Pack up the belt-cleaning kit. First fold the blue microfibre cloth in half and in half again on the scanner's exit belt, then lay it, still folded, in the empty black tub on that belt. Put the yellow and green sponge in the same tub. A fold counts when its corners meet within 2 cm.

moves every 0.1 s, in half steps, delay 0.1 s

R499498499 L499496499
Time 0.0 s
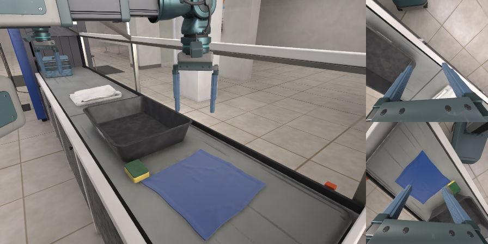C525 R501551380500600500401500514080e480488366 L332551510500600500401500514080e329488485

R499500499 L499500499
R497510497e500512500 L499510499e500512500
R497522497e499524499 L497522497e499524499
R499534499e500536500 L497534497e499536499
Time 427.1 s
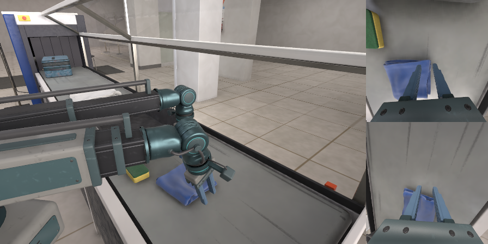C525 R512614367523594524435533432030e473554343 L495617426500600500570500571030e472554413

R497524500e501526501 L499522499e500526497
R499538499e504540502 L497538500e501540499
R499542499e503544500 L497542500e500544500
R499536499e503540500 L497536500e500540500
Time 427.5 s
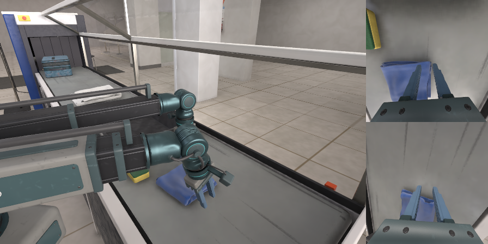C525 R512620367523594524435533432030e473562343 L495623426500600500570500571030e472562413

R499522499e501526501 L499522499e501526499
hold
hold
hold
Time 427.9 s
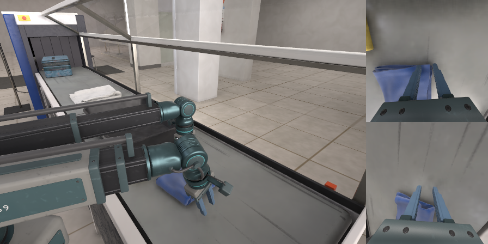C525 R512625367523594524435533432030e473565343 L495628426500600500570500571030e472565413

hold
L499496499500500500492
hold
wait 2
L500496500501500499492
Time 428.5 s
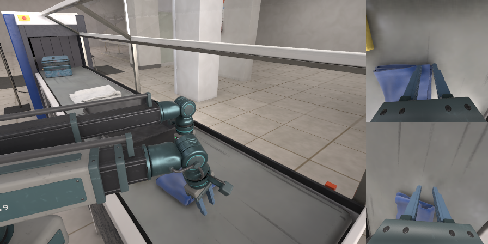C525 R512624367523594524435533432030e473565343 L495628426500600500570500571022e472565413

hold
L497496500500500500494
L497496500
L497496500500500500497
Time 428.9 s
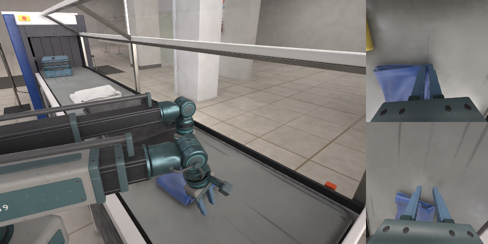C525 R512624367523594524435533432030e473565343 L495628426500600500570500571007e472565413

hold
L500496500500500500497
L500496500
hold
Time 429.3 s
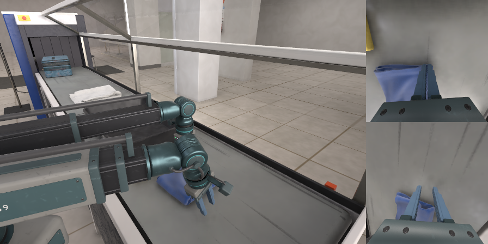C525 R512624367523594524435533432030e473565343 L495628426500600500570500571003e473565413

hold
L499496499511500488500
L499492499521500479500
R497496500 L499486499527500473500
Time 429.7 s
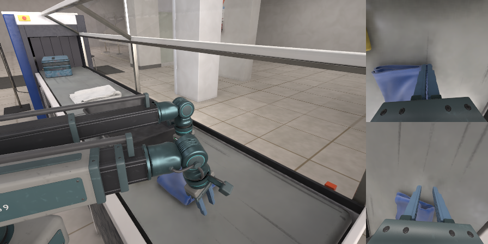C525 R512624367523594524435533432030e473565343 L495628426505600504570493571002e471565412

L501482499527500473500
L504476496527500473500
L509472495524500476500
L515478492517500483500
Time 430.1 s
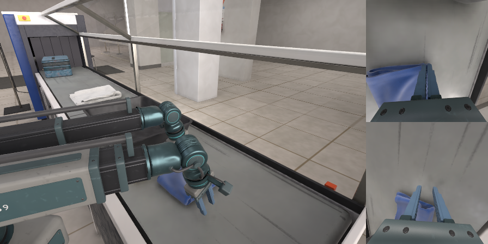C525 R512624367523594524435533432030e473565343 L496624425524594523566467567002e459565400

L519488491
L515504492494500508500
L506516498482500519500
L500516503481500517500
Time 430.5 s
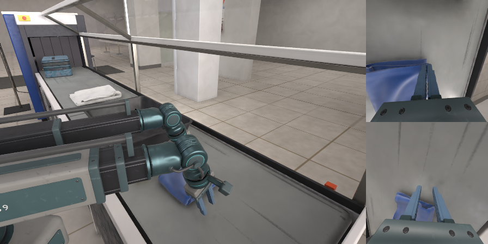C525 R512624367523594524435533432030e473565343 L499624424524594525566465567002e460565396

L497508503485500513500
L497502500
L499498501497500503500
hold
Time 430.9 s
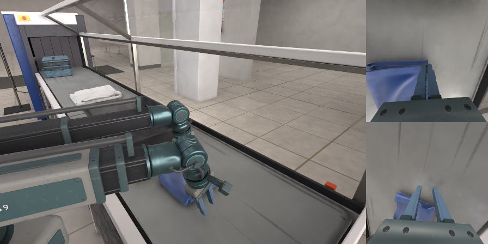C525 R512624367523594524435533432030e473565343 L499626424517597516568477569002e466565402

hold
L499496499500500500513
hold
hold
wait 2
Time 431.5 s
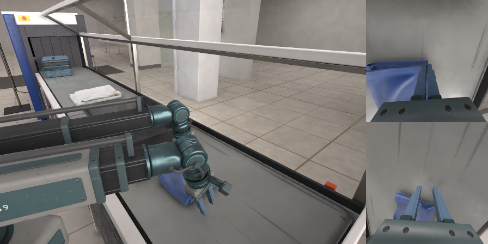C525 R512624367523594524435533432030e473565343 L499626424516597516568477569005e466565403

hold
hold
hold
L499486499512500489513
L499476499521500479500
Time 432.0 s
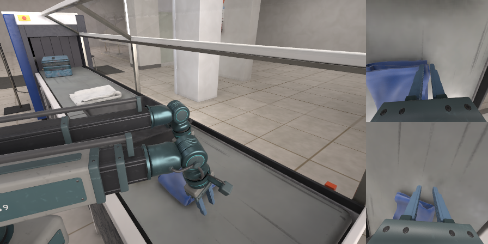C525 R512624367523594524435533432030e473565343 L499626425517597517568476569015e466565403

L499474496521500479500
L500478497516500485500
L501486499509500492500
hold
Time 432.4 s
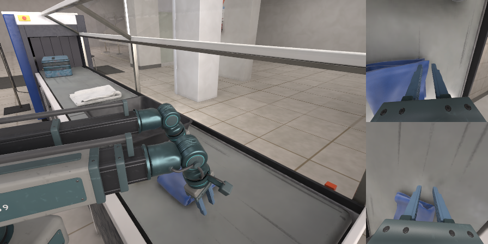C525 R512624367523594524435533432030e473565343 L499622424529591530564458565028e458565395

hold
hold
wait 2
L503508495490500509505
L508520491480500520500
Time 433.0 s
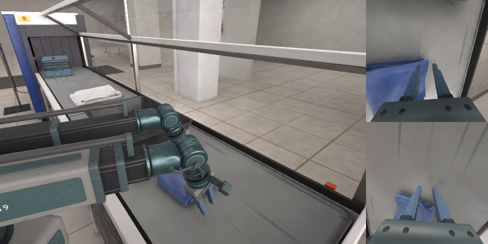C525 R512624367523594524435533432030e473565343 L499622424529591529564459565028e458565394

L509520492476500524500
L502516493476500524500
L499512496476500524500
L499506496477500523500
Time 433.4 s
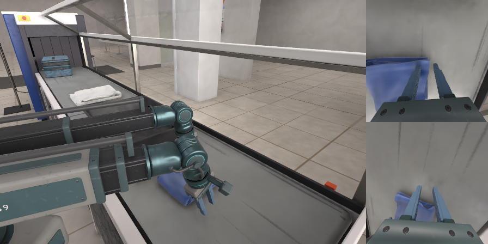C525 R512624367523594524435533432030e473565343 L501627423510599511569485571033e472565404

L499502499481500517500
L499498499485500513500
hold
hold
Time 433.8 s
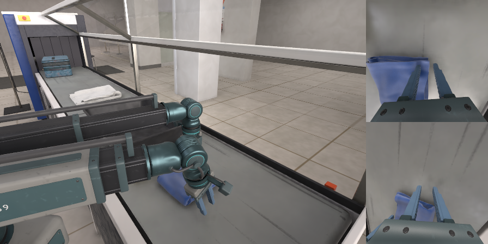C525 R512624367523594524435533432030e473565343 L501628423501600500570500571033e478565410

hold
R499498499 L499498499
R499502499 L499502499
R499506499 L499504499
